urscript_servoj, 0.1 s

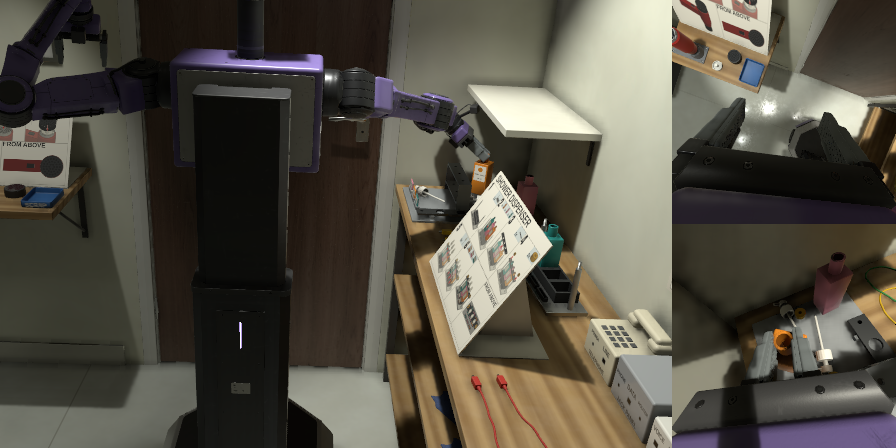R joints 62 55 111 51 -118 -106 -42, 524 -692 154, -18 -76 -62, -97 23 0, 22. L joints 105 124 127 138 -21 -137 -102, 257 449 450, 41 14 -90, 19 -98 -7, 94. Torso joints 823. Base. Camera -1540 -154 828, 91 -4 -41, -2 -100 5
servoj([1.0784, 0.9630, 1.9350, 0.8814, -2.0558, -1.8524, -0.7410]) # right
rq_move(194) # right
servoj([1.8389, 2.1559, 2.2106, 2.4065, -0.3590, -2.3958, -1.7847]) # left
rq_move(0) # left
set_torso([0.823])
set_base([0.000, 0.000, 0.0000])

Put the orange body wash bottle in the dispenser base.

servoj([1.0591, 0.9915, 1.9182, 0.9707, -2.0780, -1.8992, -0.6361]) # right
rq_move(255) # right
servoj([1.8400, 2.1575, 2.2101, 2.4067, -0.3588, -2.3960, -1.7859]) # left
